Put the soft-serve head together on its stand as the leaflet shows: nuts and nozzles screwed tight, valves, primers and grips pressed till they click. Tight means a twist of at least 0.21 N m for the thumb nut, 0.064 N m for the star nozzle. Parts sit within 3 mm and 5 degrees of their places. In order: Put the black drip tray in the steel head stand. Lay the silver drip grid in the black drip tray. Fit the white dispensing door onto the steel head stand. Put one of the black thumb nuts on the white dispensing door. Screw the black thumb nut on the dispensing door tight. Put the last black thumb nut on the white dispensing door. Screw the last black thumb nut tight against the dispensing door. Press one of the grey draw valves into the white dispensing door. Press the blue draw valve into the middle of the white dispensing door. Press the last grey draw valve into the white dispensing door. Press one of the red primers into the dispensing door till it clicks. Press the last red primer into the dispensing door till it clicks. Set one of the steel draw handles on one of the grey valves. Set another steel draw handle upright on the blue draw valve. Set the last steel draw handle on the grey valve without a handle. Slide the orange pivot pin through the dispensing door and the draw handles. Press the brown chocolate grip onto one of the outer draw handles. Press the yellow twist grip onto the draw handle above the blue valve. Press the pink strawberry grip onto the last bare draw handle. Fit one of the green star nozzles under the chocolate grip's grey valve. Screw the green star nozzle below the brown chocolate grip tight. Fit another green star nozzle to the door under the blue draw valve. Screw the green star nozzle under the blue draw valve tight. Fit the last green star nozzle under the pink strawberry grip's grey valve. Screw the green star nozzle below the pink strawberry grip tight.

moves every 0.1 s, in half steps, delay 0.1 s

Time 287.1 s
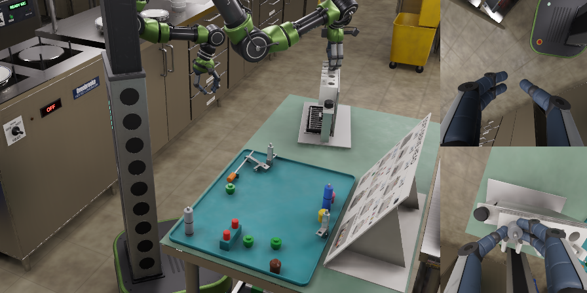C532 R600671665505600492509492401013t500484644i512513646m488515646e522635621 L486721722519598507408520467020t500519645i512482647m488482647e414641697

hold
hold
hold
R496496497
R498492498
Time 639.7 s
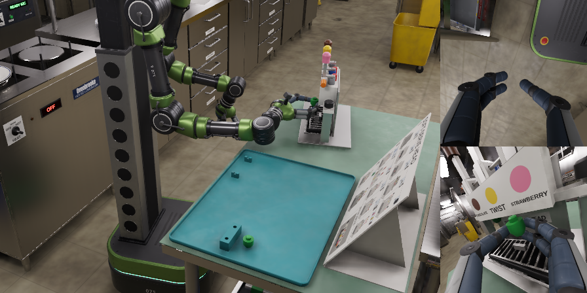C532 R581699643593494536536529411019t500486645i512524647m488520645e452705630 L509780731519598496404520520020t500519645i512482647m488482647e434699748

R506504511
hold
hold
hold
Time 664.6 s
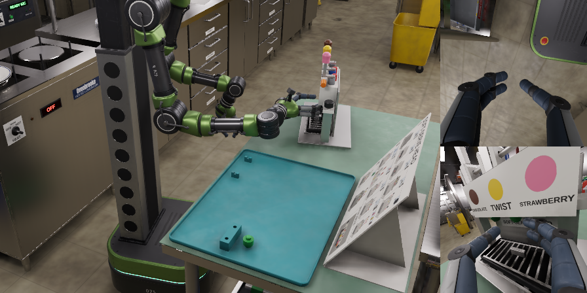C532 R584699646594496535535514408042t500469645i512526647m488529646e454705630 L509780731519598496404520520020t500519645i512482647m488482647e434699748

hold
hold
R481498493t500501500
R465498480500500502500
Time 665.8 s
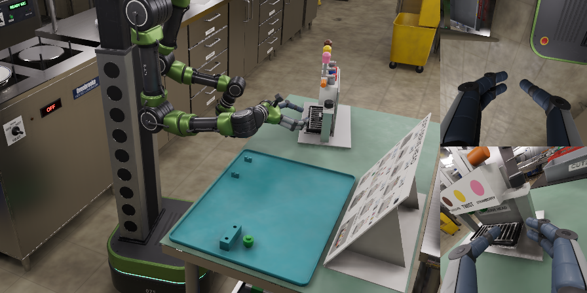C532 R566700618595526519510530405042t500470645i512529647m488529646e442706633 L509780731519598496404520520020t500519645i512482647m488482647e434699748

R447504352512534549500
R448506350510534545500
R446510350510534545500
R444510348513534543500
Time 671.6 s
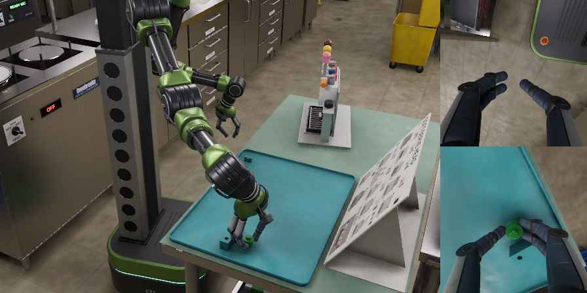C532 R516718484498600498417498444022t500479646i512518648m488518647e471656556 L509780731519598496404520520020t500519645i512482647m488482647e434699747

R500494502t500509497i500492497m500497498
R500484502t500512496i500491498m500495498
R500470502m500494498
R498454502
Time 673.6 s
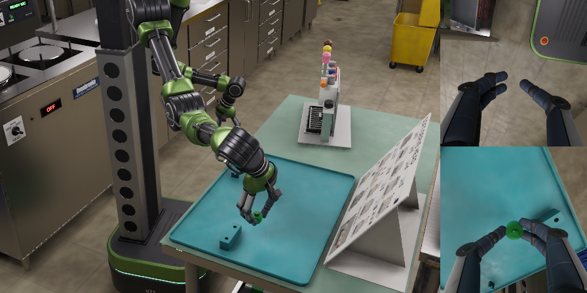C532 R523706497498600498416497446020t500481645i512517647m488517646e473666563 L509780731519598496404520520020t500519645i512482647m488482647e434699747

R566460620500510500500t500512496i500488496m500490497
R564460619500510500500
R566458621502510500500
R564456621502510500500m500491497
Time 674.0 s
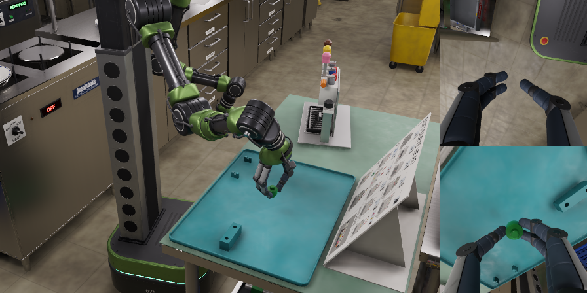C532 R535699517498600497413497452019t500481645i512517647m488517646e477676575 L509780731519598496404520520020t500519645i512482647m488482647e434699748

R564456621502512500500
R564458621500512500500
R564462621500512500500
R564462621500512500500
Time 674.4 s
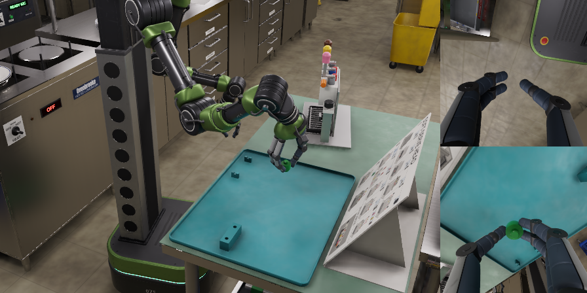C532 R546692537497600498409497458019t500481645i512517647m488517646e482681585 L509780731519598496404520520020t500519645i512482647m488482647e434699748

R563462623500512500500
R565460625500512500500
R566460628500512500500
R567462626502512500500
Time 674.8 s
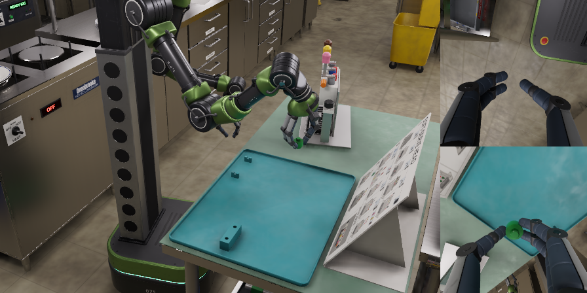C532 R557686558497600498407496464019t500481645i512517647m488517646e488683594 L509780731519598496404520520020t500519645i512482647m488482647e434699748

R567464624502510500500
R566464621500510500500
R566466621500510500500
R564468621500510500500
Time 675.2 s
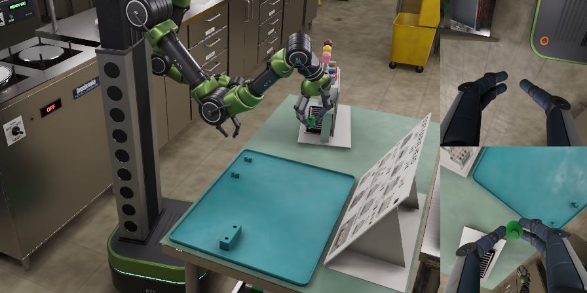C532 R568680579496600498405496470019t500481645i512517647m488517646e496682603 L509780731519598496404520520020t500519645i512482647m488482647e434699748

R566468621500510500500
R566468620500510498500
R563472615500508498500
R558478606500508498500
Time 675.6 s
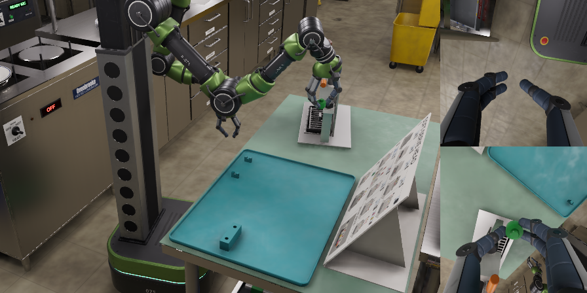C532 R580675600496600498403496476019t500481645i512517647m488517646e504679613 L509780731519598496404520520020t500519645i512482647m488482647e434699748

R547488588
R535498567500504500500
R519502540
R507502519
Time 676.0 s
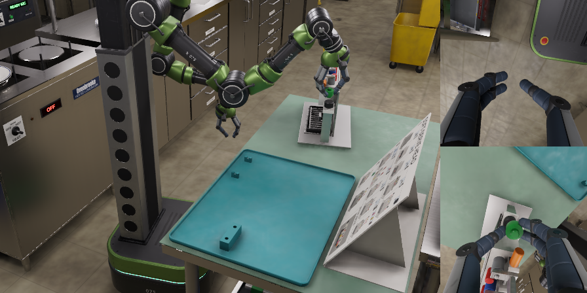C532 R588673614496600498402496479019t500481645i512517647m488517646e510675621 L509780731519598496404520520020t500519645i512482647m488482647e434699748

hold
hold
R498498500
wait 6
R498500498
hold
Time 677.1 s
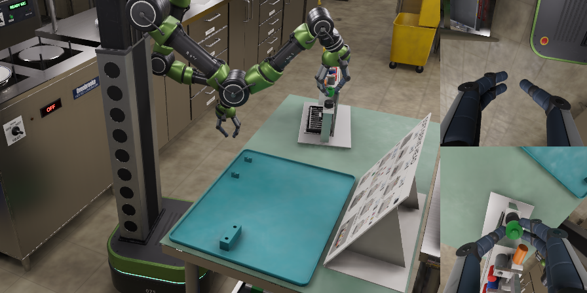C532 R589674616496600498402496480019t500481645i512517647m488517646e510675622 L509780731519598496404520520020t500519645i512482647m488482647e434699748

hold
R496498499
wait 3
R500500502
R499504504
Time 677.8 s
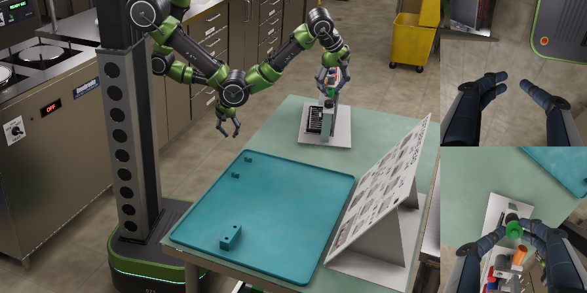C532 R588674615496600498402496480019t500481645i512517647m488517646e510675622 L509780731519598496404520520020t500519645i512482647m488482647e434699748

R501508504
R500510502
R498512502
R496512501
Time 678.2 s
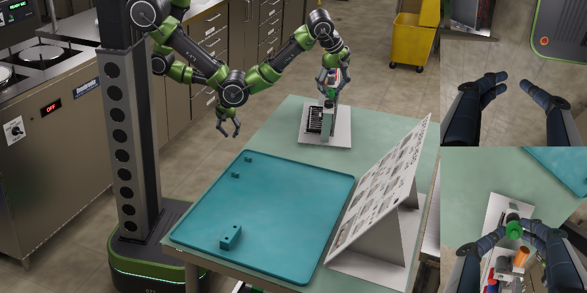C532 R589675616496600498402496480019t500481645i512517647m488517646e510675623 L509780731519598496404520520020t500519645i512482647m488482647e434699748

R496512501
R498512500
R498512500
R498512498
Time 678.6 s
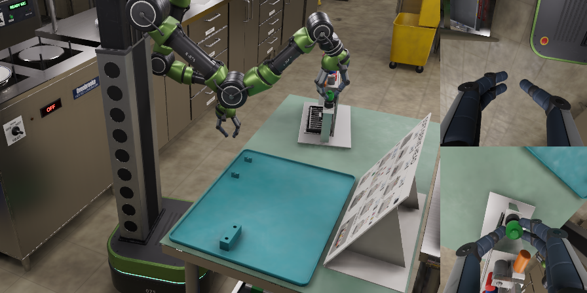C532 R589677616496600498402496479019t500481645i512517647m488517646e509676623 L509780731519598496404520520020t500519645i512482647m488482647e434699748

R498510500
hold
R498498500
hold
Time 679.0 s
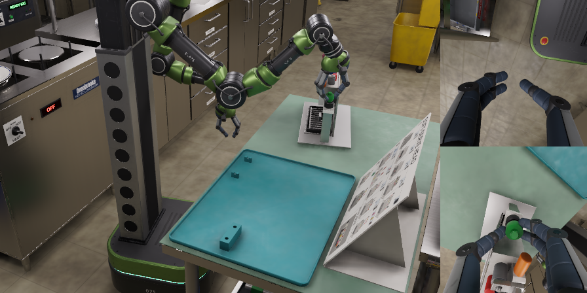C532 R589678616496600498402496480019t500481645i512517647m488517646e508677623 L509780731519598496404520520020t500519645i512482647m488482647e434699748

hold
hold
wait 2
Rt500506498i500494498m500495498
Rt500501500i500499500m500499500
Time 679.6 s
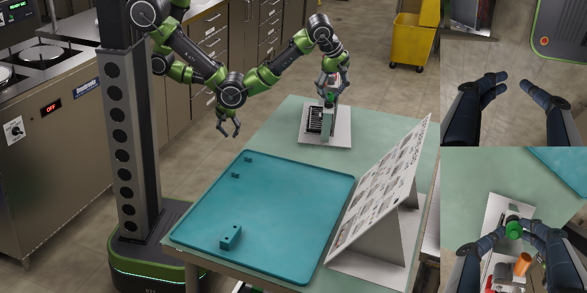C532 R589678616496600498402496480019t500481645i512517647m488517646e508677623 L509780731519598496404520520020t500519645i512482647m488482647e434699748

Rt500498500i500502500m500502500
Rt500497500i500503500m500503500
Rt500497500i500504500m500504500
Rt500494500i500509500m500507500
Ri500507499
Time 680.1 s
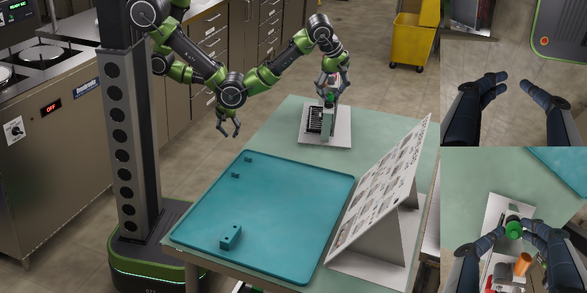C532 R589678616496600498402496480025t500477645i512520647m488520646e508677623 L509780731519598496404520520020t500519645i512482647m488482647e434699748

Rt500497500
hold
Rm500501500
R498494500i500499500
R498486500i500499500
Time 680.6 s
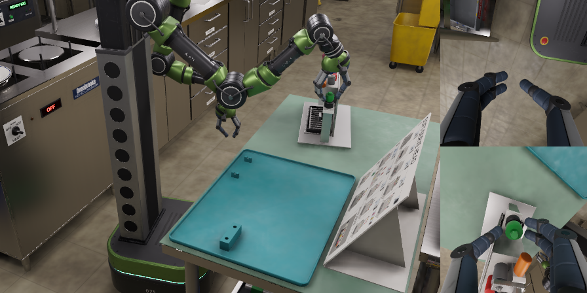C532 R589678616496600498402496480036t500473645i512527646m488525647e508677623 L509780731519598496404520520020t500519645i512482647m488482647e434699748

R498474500
R498460500
R498462500
R498474500
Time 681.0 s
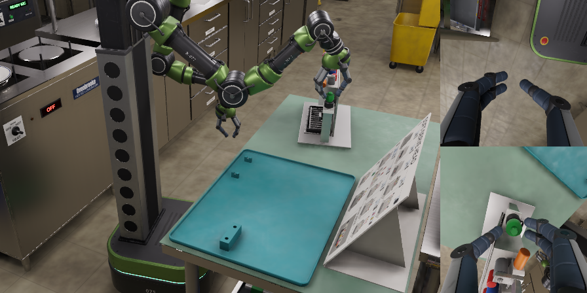C532 R589675616496600498402496480036t500473645i512526646m488526647e510675623 L509780731519598496404520520020t500519645i512482647m488482647e434699748

hold
hold
hold
R494490501499496494500t500495500i500505500m500505500
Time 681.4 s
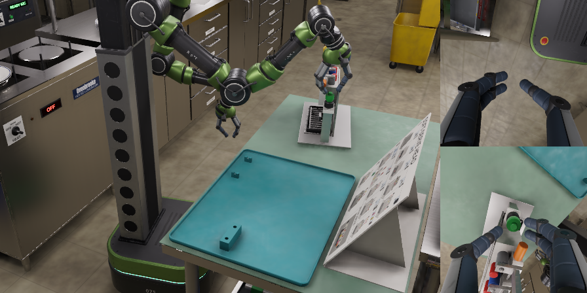C532 R589672615496600498402496480036t500473645i512526646m488526647e511674622 L509780731519598496404520520020t500519645i512482647m488482647e434699748

R492482499498492487500t500494500i500506500m500506500
R489478496496484477500
R485476493493476468500m500503500
R479478490491468458500
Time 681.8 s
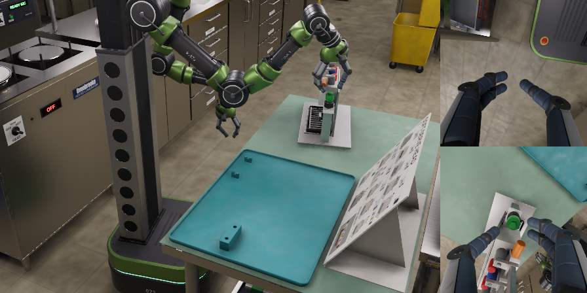C532 R588669615505600497404504474046t500468645i512531646m488531647e510675622 L509780731519598496404520520020t500519645i512482647m488482647e434699748

R474480487488462451500
R469484482488456445500
R465486480486454443500
R463494477484454442500
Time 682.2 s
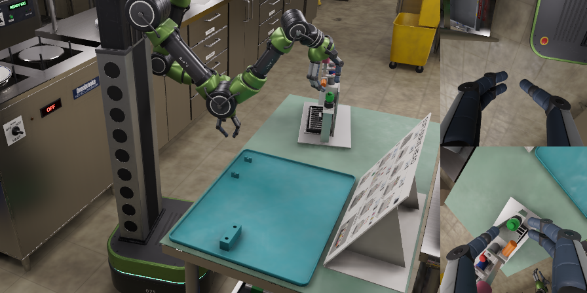C532 R585666613534594495417528452048t500467645i512532646m488532647e500684620 L509780731519598496404520520020t500519645i512482647m488482647e434699748

R465502478482454442500
R467508478482456440500
R469514478484456440500
R469520478485458438500
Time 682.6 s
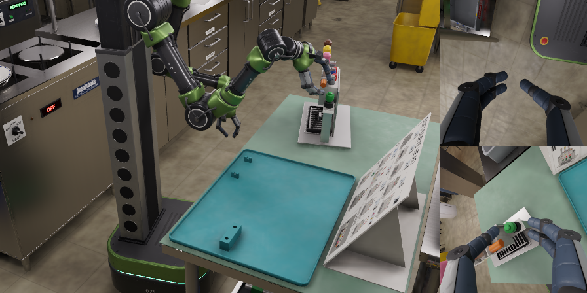C532 R580666609565576500447546429048t500467645i512532646m488532647e483694617 L509780731519598496404520520020t500519645i512482647m488482647e434699748

R473526479485458438500
R477532482485458438500
R480536486485458436500
R485542493485458434500
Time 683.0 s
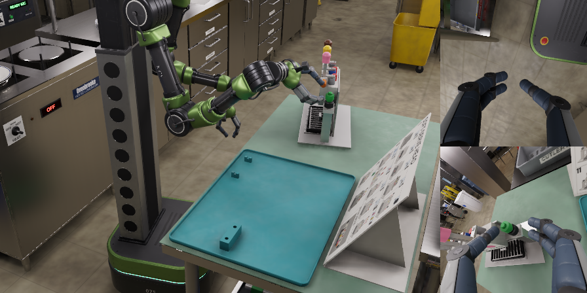C532 R576670606586549514484551416048t500467645i512532646m488532647e467701619 L509780731519598496404520520020t500519645i512482647m488482647e434699748

R488546498487460435500
R495548503489458437500
R500548510490458441500
R510540514491460448500
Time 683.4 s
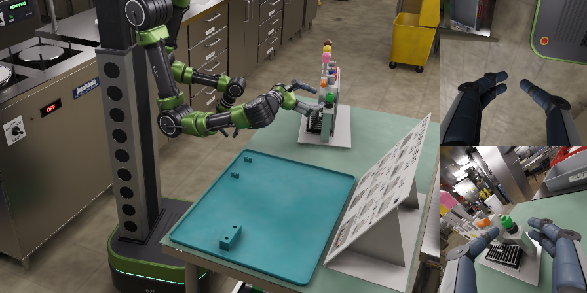C532 R575678606593517534524543413048t500467645i512532646m488532647e460703620 L509780731519598496404520520020t500519645i512482647m488482647e434699748

R517530519492466456500
R524518523493472468500
R526510523496480479500
R520504516
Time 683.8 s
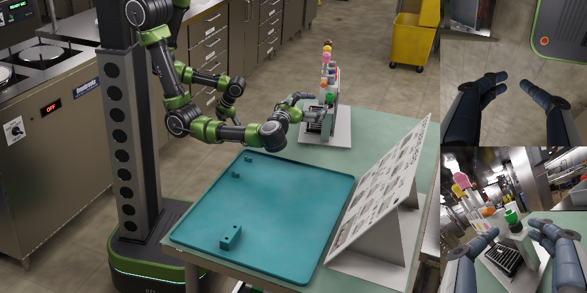C532 R578683609586496551550531419048t500467645i512532646m488532647e467701615 L509780731519598496404520520020t500519645i512482647m488482647e434699748

R508500510
hold
hold
hold
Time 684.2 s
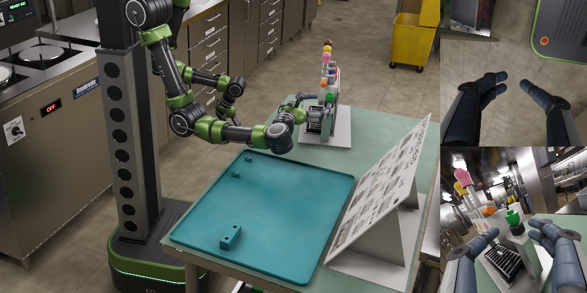C532 R580683611584494554553529420048t500467645i512532646m488532647e471699614 L509780731519598496404520520020t500519645i512482647m488482647e434699748

hold
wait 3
R507498507
R516496513
R527496521
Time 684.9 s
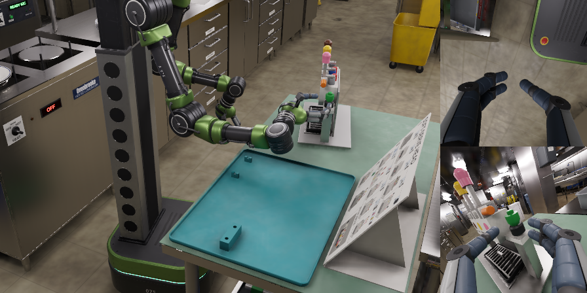C532 R581683611584494554553529420048t500467645i512532646m488532647e471699614 L509780731519598496404520520020t500519645i512482647m488482647e434699748

R532494524
R529496521
R522496516
R510498510
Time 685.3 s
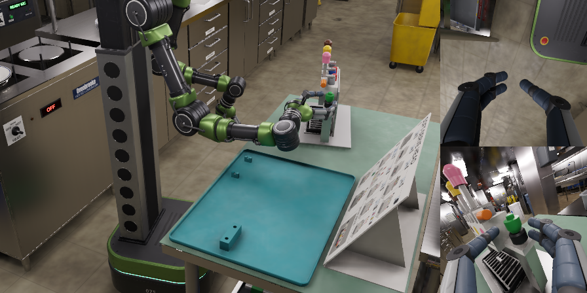C532 R586682615584494554553529420048t500467645i512532646m488532647e474698614 L509780731519598496404520520020t500519645i512482647m488482647e434699748

hold
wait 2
Rt500506501i500496501
Rt500507501i500492499
Rt500507501i500492499
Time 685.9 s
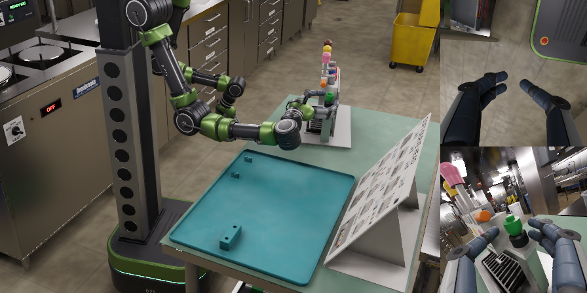C532 R587682616584494554553529420046t500468645i512531646m488532647e475698614 L509780731519598496404520520020t500519645i512482647m488482647e434699748

Rt500508500i500491498
Rt500509499i500493499
Rt500509499i500493499
Rt500509499i500493499
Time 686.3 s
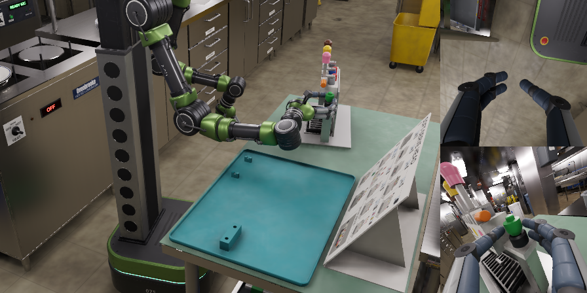C532 R587682616584494554553529420032t500478646i512521645m488532647e475698614 L509780731519598496404520520020t500519645i512482647m488482647e434699748

Rt500509499i500493499
Rt500509498
Ri500492498
hold
